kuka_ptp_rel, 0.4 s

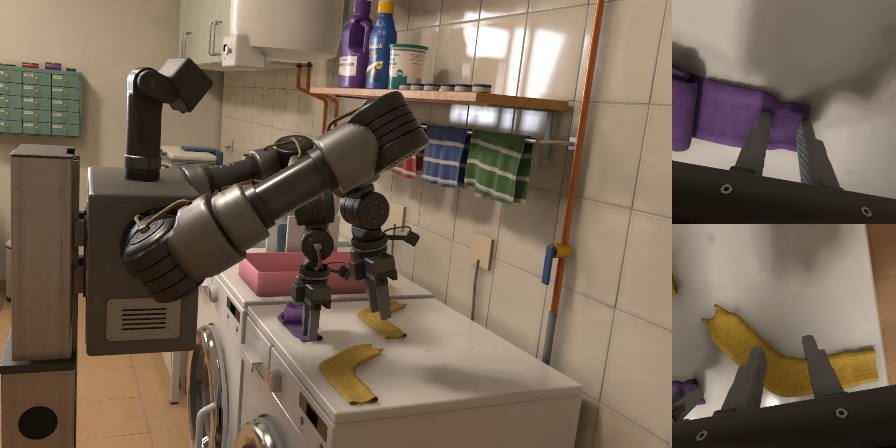R joints 127 16 -114 117 -65 11 8, 499 -116 982, 26 0 -97, 2 -100 0, 36. L joints 108 11 -109 118 -68 9 17, 426 80 864, 0 0 -100, 2 -100 0, 26. Torso joints 637. Base. Camera -50 -1242 1375, 36 92 -18, 93 -35 8

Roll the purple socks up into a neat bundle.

L: PTP_REL {A1 0.03, A2 0.45, A3 -0.05, A4 0.45, A5 -0.02, A6 -0.24, A7 0.03}
L: GRIP(19.1)
